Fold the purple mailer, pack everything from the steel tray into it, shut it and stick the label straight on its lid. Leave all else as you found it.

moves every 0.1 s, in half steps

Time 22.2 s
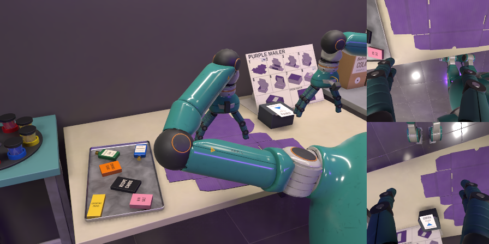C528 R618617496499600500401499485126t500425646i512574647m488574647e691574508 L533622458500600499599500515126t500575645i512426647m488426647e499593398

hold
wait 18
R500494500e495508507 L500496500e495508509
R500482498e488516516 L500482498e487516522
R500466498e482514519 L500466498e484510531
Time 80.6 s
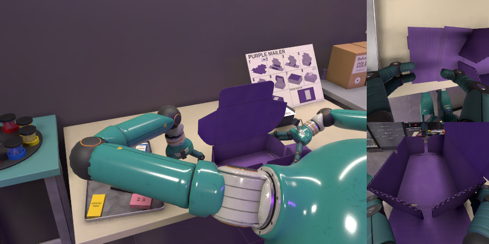C528 R589662498418547468463499593126t500410635i512589636m488586639e688619464 L506663462523597509590475536045t500531630i512470631m488470631e454596394

Ri500497502 L486560488495498511500
Ri500496503 L493552493
L502532500500500502500
Ri500495503 L511514505
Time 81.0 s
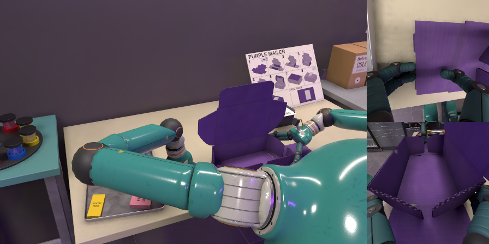C528 R589662498418547468463499593126t500410635i512589637m488586639e688619464 L505673460518598507591480537044t500531629i512470630m488471630e454600395

L517504508
Ri500494503 L519504507i500500501m500500501
L519502507
L515496504i500503501m500503501
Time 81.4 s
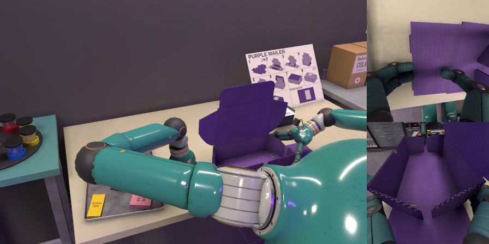C528 R589662499418547469464499593126t500409635i512588637m488585639e688618464 L507673461517598507591482537047t500531629i512467630m488467630e455601397

L510492503m500504501
L508490503i500506500m500506500
L508488503i500507499
L508486503i500508499m500508499
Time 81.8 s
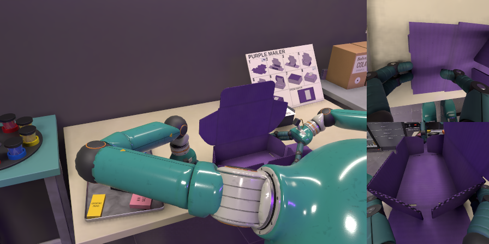C528 R590662499418547469464499593126t500409635i512588637m488585639e688618464 L507671461517598507591481537048t500531629i512465632m488465632e455600397

L509484505i500509498m500509498
L509482505i500510498m500509498
L513480506i500510497m500510497
L515478506i500510497m500510497
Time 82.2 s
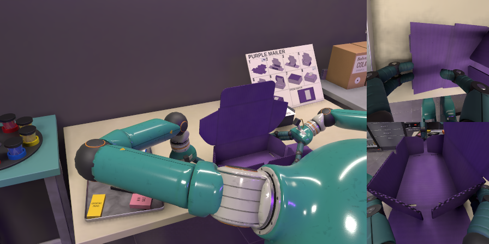C528 R590662499418547469464499593126t500409634i512588637m488585639e688618464 L507668461517598507591482537047t500531629i512467632m488467632e455599397

L519474507i500510497m500510497
L523472509i500510497m500510497
L530470510i500510497
L536470513m500510497
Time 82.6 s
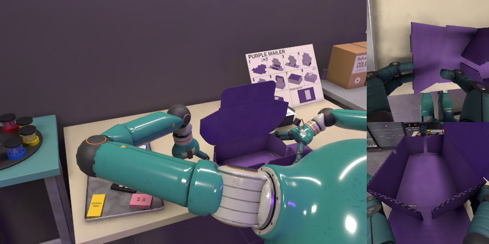C528 R590662499418547469464499593126t500409634i512588637m488585639e688618464 L510662462517598507591482537045t500531629i512469630m488469630e456598399

L523478507t500501501i500508498m500508498
L489490493
L461520483m500505500
L453552482i500498501m500498501e487502465
